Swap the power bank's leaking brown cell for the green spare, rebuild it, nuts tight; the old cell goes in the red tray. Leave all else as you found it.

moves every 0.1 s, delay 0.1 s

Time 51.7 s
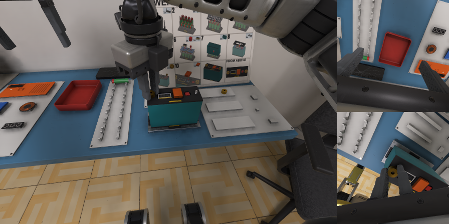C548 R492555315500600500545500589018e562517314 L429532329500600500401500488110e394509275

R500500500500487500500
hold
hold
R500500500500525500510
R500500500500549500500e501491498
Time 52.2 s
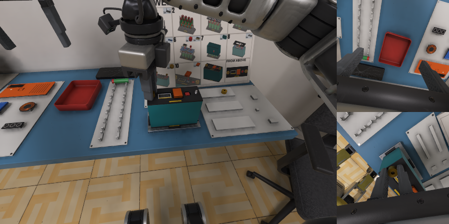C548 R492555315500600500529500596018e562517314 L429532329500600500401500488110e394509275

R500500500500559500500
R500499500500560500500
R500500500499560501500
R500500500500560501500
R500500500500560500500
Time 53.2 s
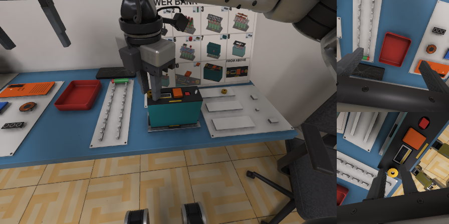C548 R492555315500600500561500421028e564507311 L429532329500600500401500488110e394509275

R500500500500559500500
R500500500500560500500e500486495
R500500500500560500500
R500500500500560500500
R500500500500560500500
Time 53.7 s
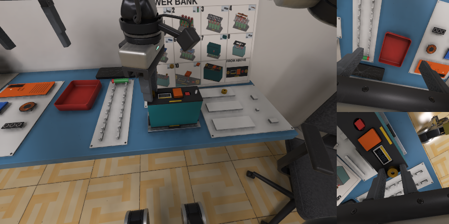C548 R492555315500600500457500410028e564501309 L429532329500600500401500488110e394509275

R500499500501559500500
R500500500500559500500e499485493
R500500500500560500500
R500500500500560500500
R500500500500559500500
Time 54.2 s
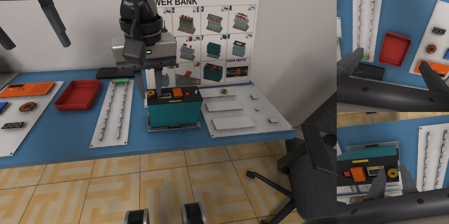C548 R492555315500600500400500498028e563494305 L429532329500600500401500488110e394509275

R500500500500559500500
R500500500500560500500
R500500499500560500500
R500500500501555500500e495482488
R500499500501535500500
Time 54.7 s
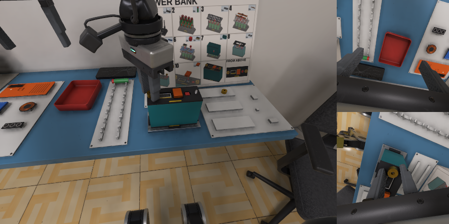C548 R492555315500600500452500588028e561486300 L429532329500600500401500488110e394508275

R500499500500513500500
hold
hold
R500500500500475500487
R500500500500451500500
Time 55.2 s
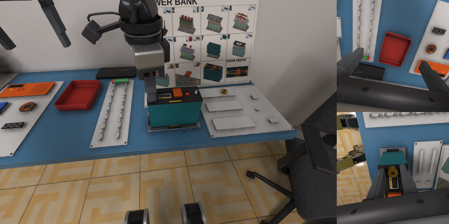C548 R492555315500600500468500595023e561486300 L429532329500600500401500488110e394509275

R500500500500441500500
R500500500500441500500
R500500500500440500500
R500500500500440500500
R500500500500440500500
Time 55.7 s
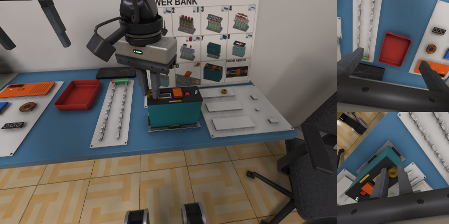C548 R492555315500600500401500516018e563495306 L429532329500600500401500488110e394509275

R500500500500441500500
R500500500500441499500e500511505
R500500500500440499500
R500500500499440500500
R500500500499440500500
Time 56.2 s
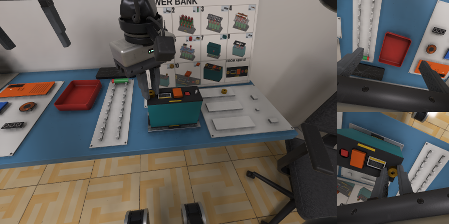C548 R492555315500600500441500419018e564502309 L429532329500600500401500488110e394508275

R500500500500440500500
R500500500500441500500
R500500500500441500500e499508503
R500500500500440500500
R500500500500440500500
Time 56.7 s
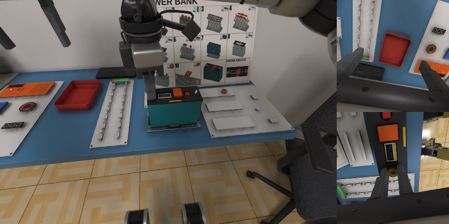C548 R492555315500600500545500411018e564508311 L429532329500600500401500488110e394508275

R500500500500440500500
R500500500500440499500
R500500500500440499500
R500500500500441500500
R500500500500441500500e500505501
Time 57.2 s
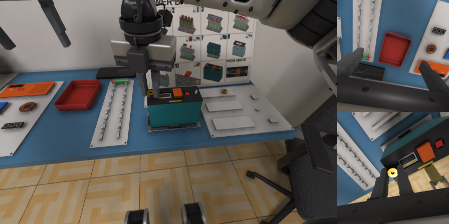C548 R492555315500600500600500500018e563513313 L429532329500600500401500488110e394509275

R500500500500440500500
R500500500500440499500e500499500
R500500500500440499500e500496499
R500500500500444499500
R500500500500465500500
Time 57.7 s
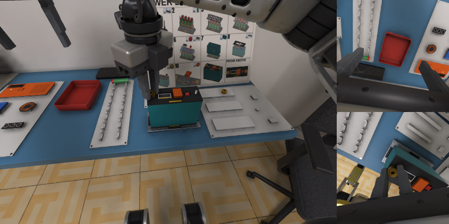C548 R492555315500600500546500589018e563514313 L429532329500600500401500488110e394509275

R500500500500487500500
hold
hold
R500500500500525500510
R500500500500549500500
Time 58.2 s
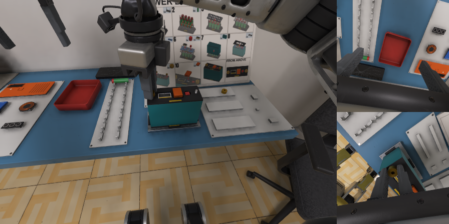C548 R492555315500600500529500596018e563514313 L429532329500600500401500488110e394508275

R500500500500559500500e502488497
R500501500500560500500
R500500500500560500500
R500500500500560501500
R500500500500560501500
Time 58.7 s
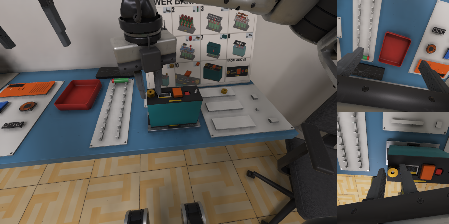C548 R492555315500600500598500519028e563509311 L429532329500600500401500488110e394508275

R500500500500559500500
R500500500500559500500e500487496
R500500499500560500500
R500500500500560500500
R500500500500559501500
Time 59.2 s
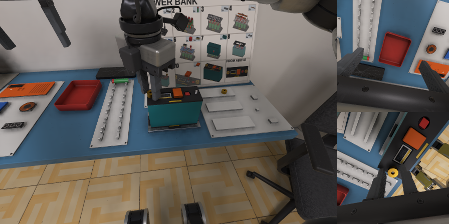C548 R492555315500600500561500421028e564503310 L429532329500600500401500488110e394509275

R500499500500559501500
R500500500500560500500e499485493
R500500500500560500500
R500500500500560500500
R500500500500559500500
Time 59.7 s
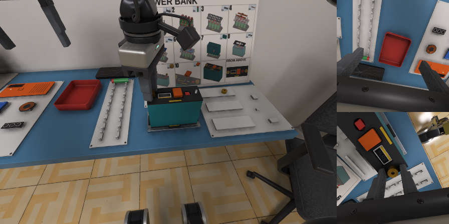C548 R492555315500600500457500410028e564496306 L429532329500600500401500488110e394508275

R500500500500559500500
R500500500500560500500e497483491
R500500500500560500500
R500500500500559500500
R500500500500559500500
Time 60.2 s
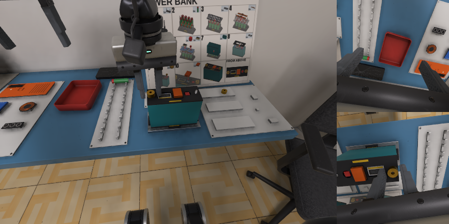C548 R492555315500600500400500498028e562488302 L429532329500600500401500488110e394509275

R500499500500560500500
R500499500500560500500e492482486
R500500500500559500500
R500500500500555500500
R500500500500535500500
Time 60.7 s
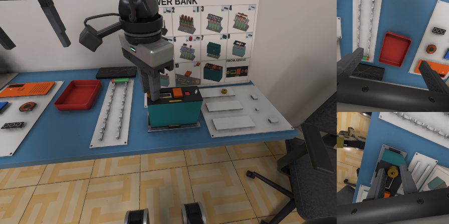C548 R492555315500600500452500588028e558480295 L429532329500600500401500488110e394508275

R500500500500513500500
hold
hold
R500500500500475500487
R500500500500451500500
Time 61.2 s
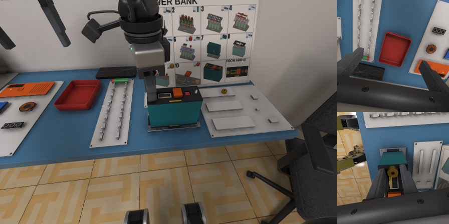C548 R492555315500600500468500595028e558480295 L429532329500600500401500488110e394508275

R500500500500441500500
R500500500500441500500
R500500500500441500500
R500500500500440500500
R500500500500440500500e504513509
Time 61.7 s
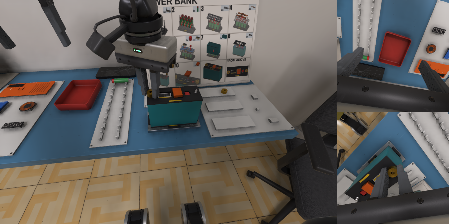C548 R492555315500600500401500517018e562489302 L429532329500600500401500488110e394508275

R500500500500440500500
R500500500500440500500
R500500500500441500500
R500500500500441500500
R500500500500440500500
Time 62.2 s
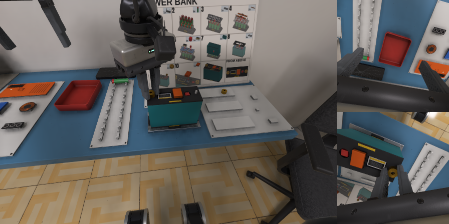C548 R492555315500600500441500420018e564497307 L429532329500600500401500488110e394509275

R499500500500440500500e500511505
R499500500500440500500
R499500500500440500500
R500500500500441500500
R500500500500441500500
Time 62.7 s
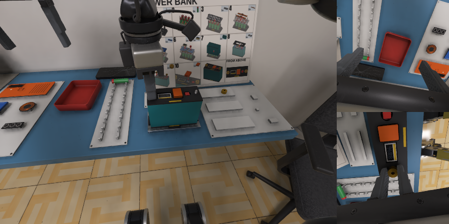C548 R492555315500600500545500411018e564504310 L429532329500600500401500488110e394509275

R500500500500440500500
R500500500500440500500e499508503
R500500500500440499500
R500500500500440499500
R500500500500441499500
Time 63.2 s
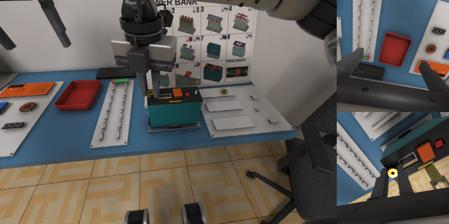C548 R492555315500600500600500500018e564510312 L429532329500600500401500488110e394509275

R500500500500441500500
R500500500500440500500
R500500500500440499500
R500500500500444499500e498505501
R500500500500465500500
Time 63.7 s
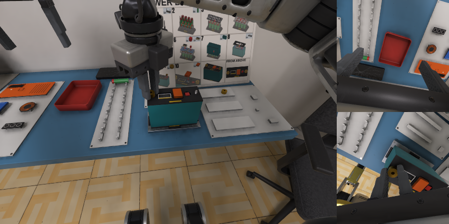C548 R492555315500600500546500589018e563514313 L429532329500600500401500488110e394509275

R500500500500487500500
hold
hold
R500500500500525500514
R500500500500549500510
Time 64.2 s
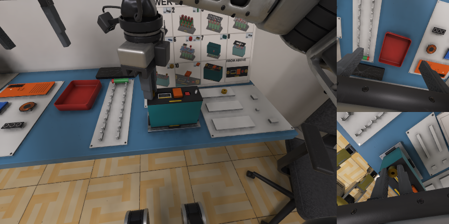C548 R492555315500600500530500596018e563514313 L429532329500600500401500488110e394508275

R500500500500559500500
R500500500500559500500e502489497
R500500500500560500500
R500500500500560500500
R500500500500560501500
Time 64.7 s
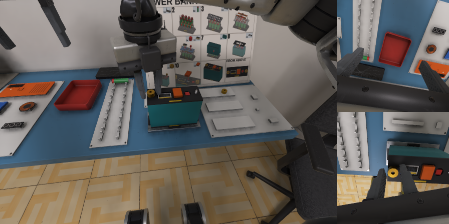C548 R492555315500600500598500519028e563509312 L429532329500600500401500488110e394508275

R500500500500560501500
R500500500500559500500e501487496
R500500500500559500500
R500500500500560500500
R500500499500560500500
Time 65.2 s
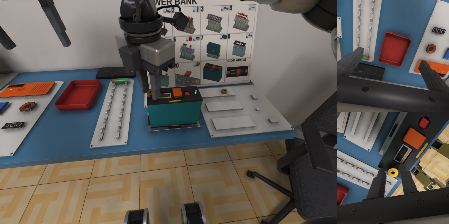C548 R492555315500600500561500421028e564504310 L429532329500600500401500488110e394509275

R500499500500559500500
R500500500500559500500e500486494
R500500500501560500500
R500500500501560500500
R500500500500560501500
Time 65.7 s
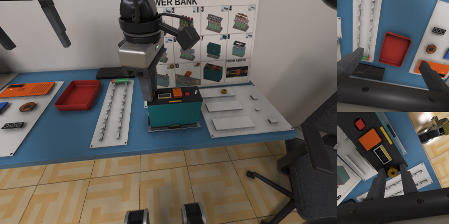C548 R492555315501600500457500410028e563497307 L429532329500600500401500488110e394509275

R500500500500560501500e499485492
R500500500500559500500
R500500500500559500500
R500500500500560500500
R500500500500560500500
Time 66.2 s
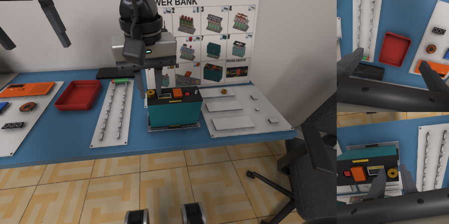C548 R492555315500600500400500498028e562489302 L429532329500600500401500488110e394509275

R500500500500559500500e494482487
R500499500500555500500
R500499500500535500500
R500500500500513500500
hold
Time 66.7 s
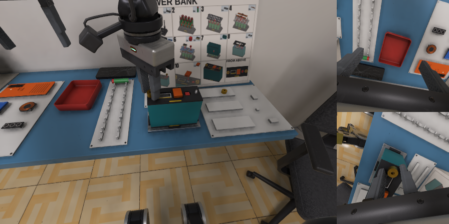C548 R492555315500600500432500573028e560483298 L429532329500600500401500488110e394508275

hold
R500500500500475500487
R500500500500451500500
R500500500500441500500
R500500500500440500500
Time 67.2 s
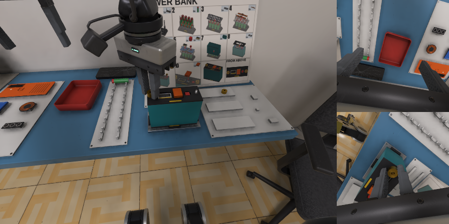C548 R492555315500600500407500538019e562487301 L429532329500600500401500488110e394508275

R500500500500440500500
R500500500500441500500
R500500500500441500500e502513507
R500500500500440500500
R500500500500440500500
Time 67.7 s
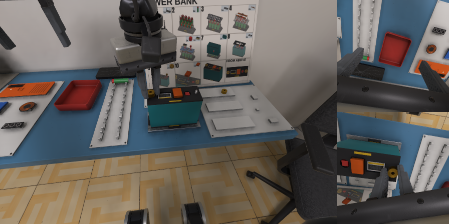C548 R492555315500600500424500434019e564495306 L429532329500600500401500488110e394508275

R500500500500440500500
R499500500500441500500
R499500500500441499500e499510505
R499500500500440499500
R499500500500440500500
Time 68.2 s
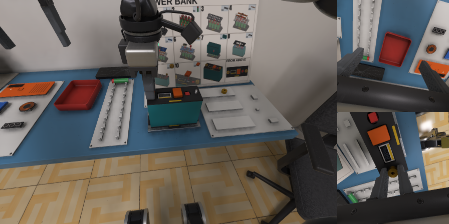C548 R492555315500600500524500403019e564503309 L429532329500600500401500488110e394508275

R499500500499440500500
R500500500499440500500
R500500500500440500500e500509503
R500500500500441500500
R500500500500441500500
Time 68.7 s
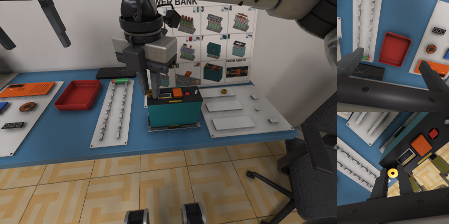C548 R492555315500600500598500478019e563509311 L429532329500600500401500488110e394509275

R500500500500440500500
R500500499500440500500
R500500499500440499500
R500500500500440499500e498505501
R500500500500444499500
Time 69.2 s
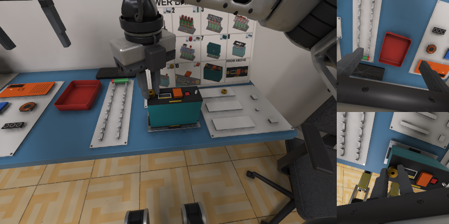C548 R492555315500600500563500577019e563514313 L429532329500600500401500488110e394509275

R500498500500465500500
R500497500
R500498500500498500500
hold
hold
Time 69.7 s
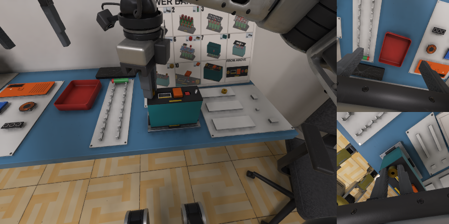C548 R492554315500600500526500597019e562514313 L429532329500600500401500488110e394508275

R500493500500511500500
R503487502500522500500
R512488508500529500500
R524494515500534500500
R536499523500541500500
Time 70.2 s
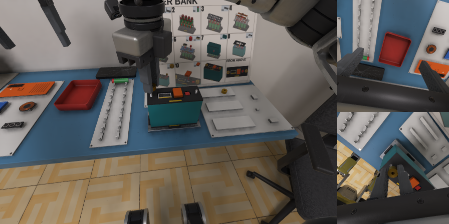C548 R495550317500600500556500583019e567511312 L429532329500600500401500488110e394508275

R544502528500548500500
R549502530500551500500e540499490
R550502531500551500500e538499488
R549502531500551500500e534501487
R548504531500552500500e528502488
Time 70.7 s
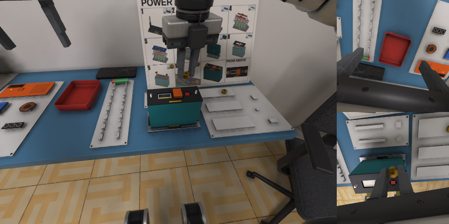C548 R520551333500600500600500508019e587512307 L429532329500600500401500488110e394509275

R544508528500552500500
R538515524501552500500
R529526518501552499500
R521534513500552499500
R512541508500550500500
